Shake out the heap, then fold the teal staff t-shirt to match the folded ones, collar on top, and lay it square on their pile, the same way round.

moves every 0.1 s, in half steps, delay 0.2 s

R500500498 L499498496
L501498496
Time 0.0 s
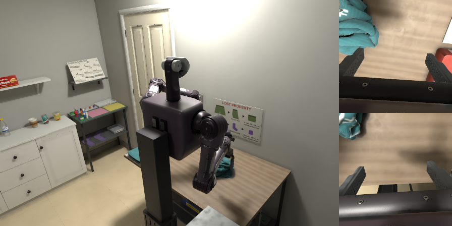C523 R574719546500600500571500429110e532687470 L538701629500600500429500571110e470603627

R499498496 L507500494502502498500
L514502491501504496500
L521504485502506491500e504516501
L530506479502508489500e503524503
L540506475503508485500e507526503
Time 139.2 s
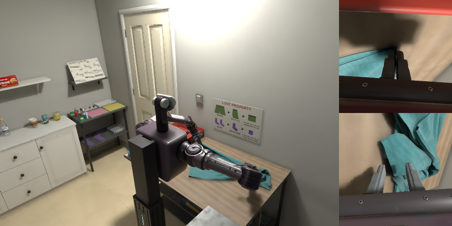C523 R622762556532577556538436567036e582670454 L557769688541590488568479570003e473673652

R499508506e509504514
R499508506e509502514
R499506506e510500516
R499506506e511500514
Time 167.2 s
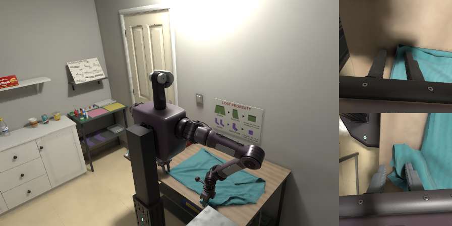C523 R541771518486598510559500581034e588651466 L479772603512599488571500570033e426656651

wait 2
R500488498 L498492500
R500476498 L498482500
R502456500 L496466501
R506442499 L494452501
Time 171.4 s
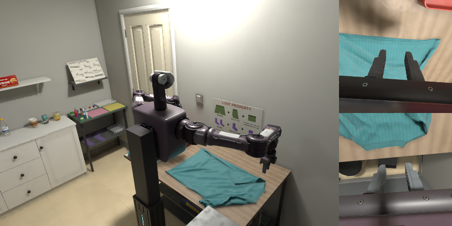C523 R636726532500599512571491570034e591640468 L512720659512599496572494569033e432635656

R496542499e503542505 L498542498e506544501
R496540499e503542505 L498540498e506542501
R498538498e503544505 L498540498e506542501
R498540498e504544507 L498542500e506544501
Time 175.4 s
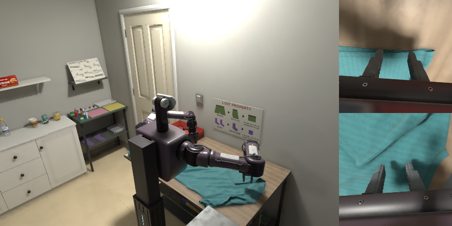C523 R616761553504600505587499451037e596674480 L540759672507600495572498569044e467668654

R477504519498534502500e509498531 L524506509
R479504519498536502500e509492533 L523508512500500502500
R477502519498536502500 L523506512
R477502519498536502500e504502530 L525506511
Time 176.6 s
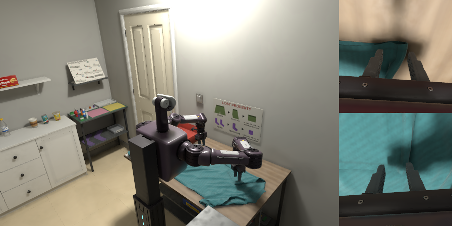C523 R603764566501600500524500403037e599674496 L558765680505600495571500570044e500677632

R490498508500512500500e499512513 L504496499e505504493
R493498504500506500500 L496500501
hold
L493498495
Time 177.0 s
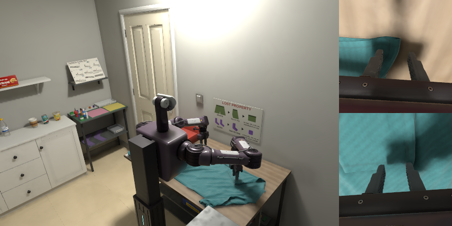C523 R601764568500600500512500401037e599676497 L561765681504600495572500570044e503680629

hold
hold
hold
hold
R498502500 L493500497
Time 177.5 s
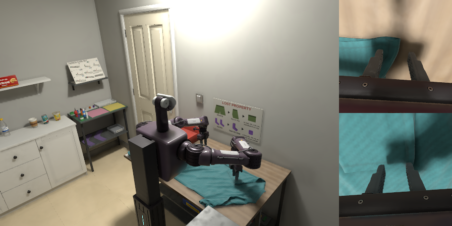C523 R601764568500600500512500401037e599676497 L561765681505600495572500570044e503680629

R498512500e501516506 L493512497e498516500
R496526499e501530504 L493526495e500530500
R498530498e501534504 L493530495e500536500
R498522500e501526506 L495520497e500528500
L493508497
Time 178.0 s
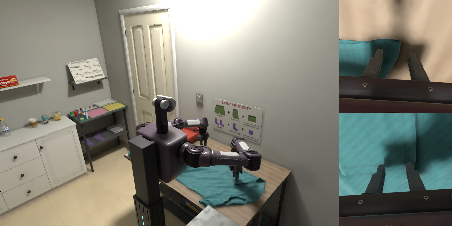C523 R601768568500600500513500401037e599681497 L561770681504600495572500570044e503685629

hold
R498498498
hold
hold
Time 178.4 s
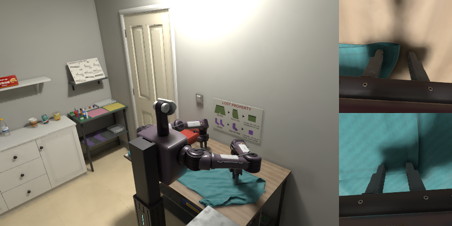C523 R601770568500600500513500401037e599682497 L561772681505600495572500570044e503686629

R498500500500500500491 L493498495500500500489
hold
R496498499
hold
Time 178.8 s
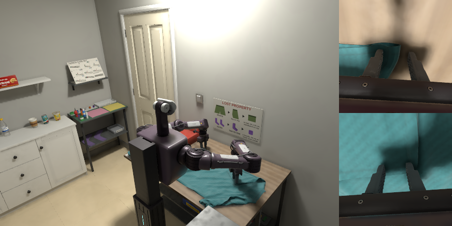C523 R601771568500600500512500401037e599682498 L561772681504600495572500570043e503686629

L495498495
L495502495
R498500500500500500491 L493502495500500498489
L493500497
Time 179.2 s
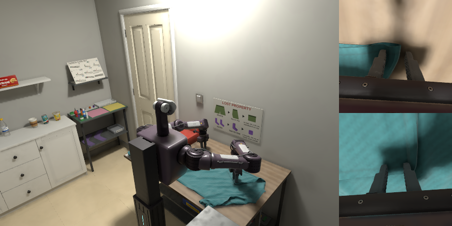C523 R601771568500600500512500401028e599682497 L561772681504600495572500570033e503686629

R498500500500500500491 L493498497500500500489
L493500495
hold
R496500499 L493502495
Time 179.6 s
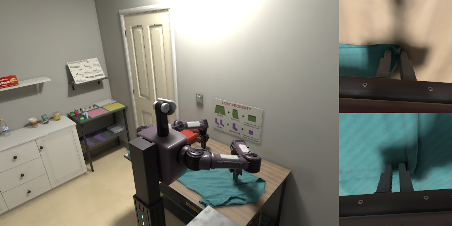C523 R601771568500600500512500401009e599682498 L561773681505600495572500570011e503687629

R496502499500500500491 L493502495500500500495
L493504495500500500495
hold
R498500500 L495502495
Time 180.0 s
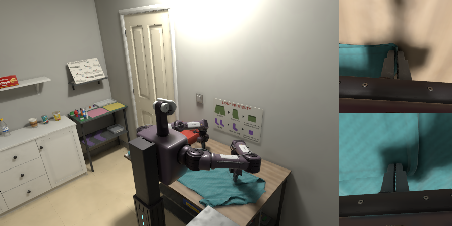C523 R601771568500600500513500401000e599682498 L561773681504600495572500570003e503687629

R498502500
hold
hold
R498500500
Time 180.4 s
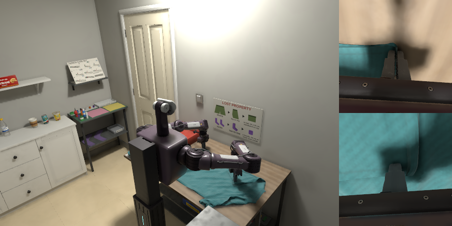C523 R601772568499600500513500401000e599683498 L561773681504600495572500570003e503687629

hold
R498502500
hold
hold
hold
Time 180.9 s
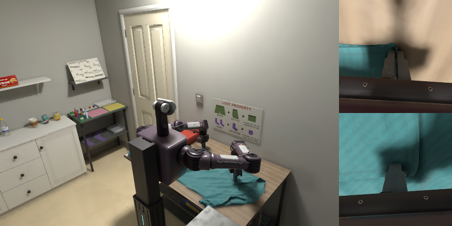C523 R601772568499600500513500401000e599683498 L561773681504600495572500570003e503687629

R498500498
R498502498
hold
hold
R498502500
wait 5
R498504500
hold
R498502498
L493504495
hold
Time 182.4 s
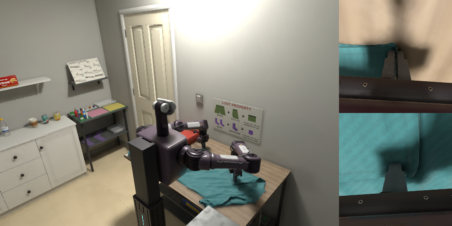C523 R601773568500600500513500401000e599683498 L561773681504600495572500570003e503687629

hold
L495502495
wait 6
L493504495
hold
L493502495
hold
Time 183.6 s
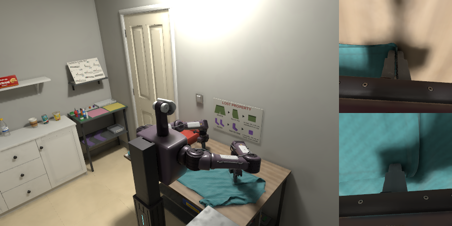C523 R601773568500600500513500401000e599683498 L561773681504600495572500570003e503687629

hold
hold
L495504495
hold
L493502495
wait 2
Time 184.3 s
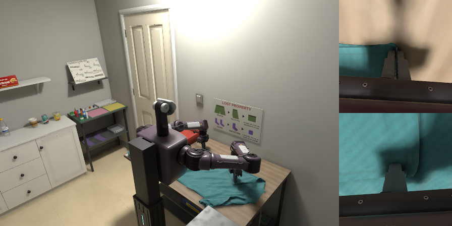C523 R601773568500600500513500401000e599683498 L561773681504600495572500570003e503687629

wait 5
L495504495
hold
hold
R498492500
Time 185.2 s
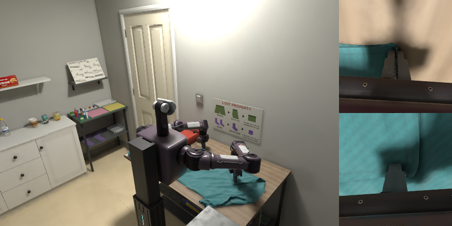C523 R601773568500600500513500401000e599683498 L561773681504600495572500570003e503687629

R498484500500500500540
R500488500
R500494502
hold
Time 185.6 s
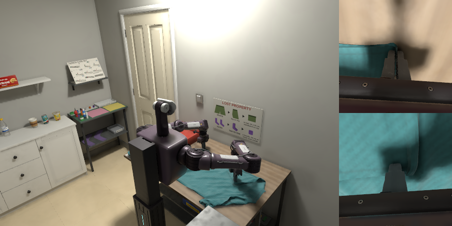C523 R601771568499600500513500401000e599682498 L561773681504600495572500570003e503687629

hold
hold
R498500500
R498506500
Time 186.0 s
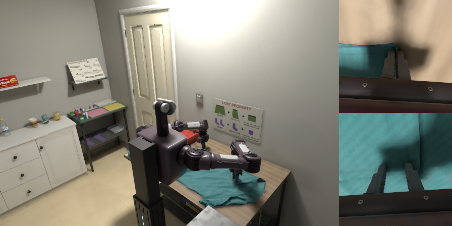C523 R601771568499600500513500401040e599682498 L561773681504600495572500570003e503687629

R498510500
R498508500
hold
hold
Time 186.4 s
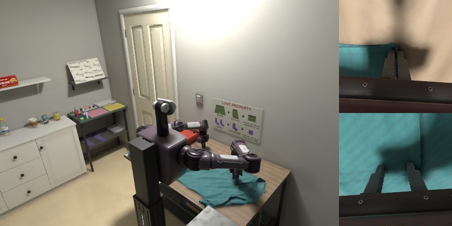C523 R602772568499600500512500401040e599683498 L561773681504600495572500570003e503687629

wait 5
R498502500
R498506500
R498506500
R498508500
hold
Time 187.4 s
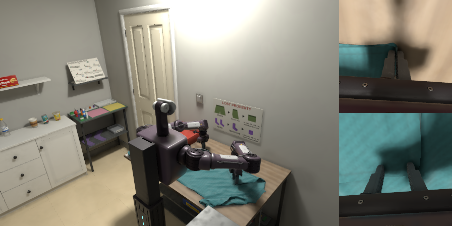C523 R602773568500600500512500401040e599683498 L561773681504600495572500570003e503687629

R498506500
hold
hold
R498506500500500498492
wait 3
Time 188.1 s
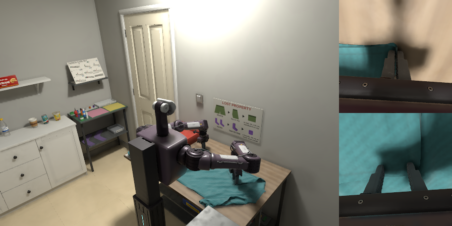C523 R602773568500600500513500401040e599683499 L561773681504600495572500570003e503687629

R498504498
hold
R498506498500500500496
hold
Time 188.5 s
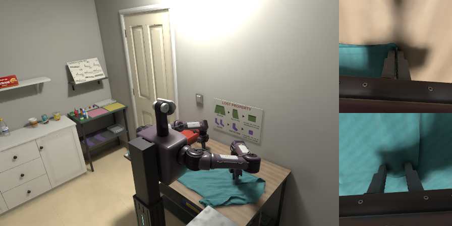C523 R602773569500600500513500401033e599683498 L561773681504600495572500570003e503687629

hold
hold
R498508498500500500494
hold
R495506497
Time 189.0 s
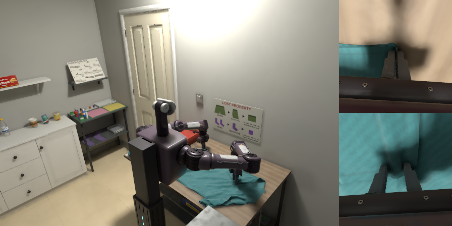C523 R602773569500600500513500401024e599683498 L561773681504600495572500570003e503687629

hold
R498506498500500502495
hold
hold
hold
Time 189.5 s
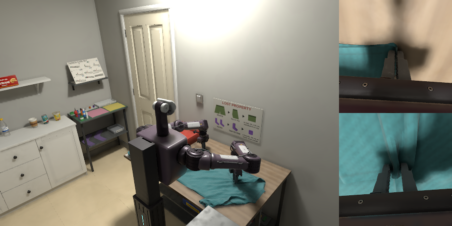C523 R602773569500600501513501401019e599683498 L561773681504600495572500570003e503687629

R498506498498500500494
hold
hold
hold
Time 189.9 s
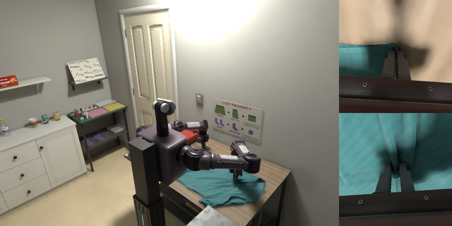C523 R602773569500600500513500401014e599683498 L561773681504600495572500570003e503687629

R498506498500500500495
hold
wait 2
R498506498500500500497
hold
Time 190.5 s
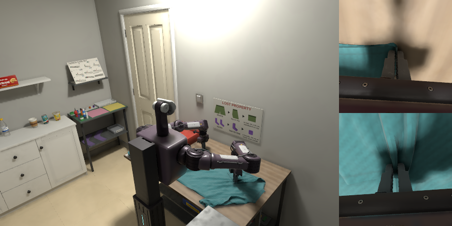C523 R602773569500600500513500401009e599683498 L561773681504600495572500570003e503687629

R498506498500500500503
hold
R498506498500500500495
hold
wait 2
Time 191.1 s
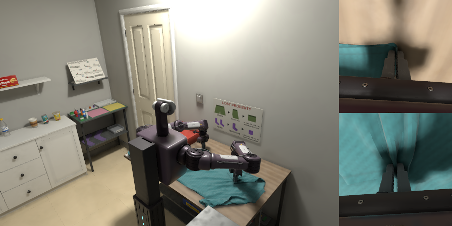C523 R602773569500600500513500401006e599683498 L561773681504600495572500570003e503687629

hold
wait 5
R497494497 L493492497
R497482497 L493480497e494478511
R498474498 L493472497e491468516
